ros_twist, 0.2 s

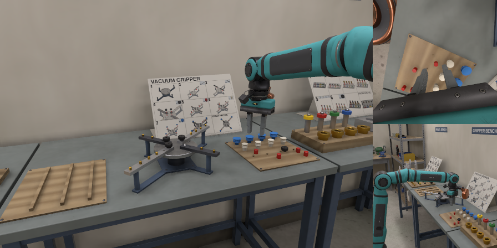R 700 -72 98, 0 1 -100, 84 54 0, 36. Camera -25 487 412, 89 -35 -30, -37 -93 -2

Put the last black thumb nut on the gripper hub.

twist: {linear: {x: -0.031, y: -0.251, z: -0.048}, angular: {x: -0.01, y: -0.02, z: 1.09}}
gripper: {position: 0.036}
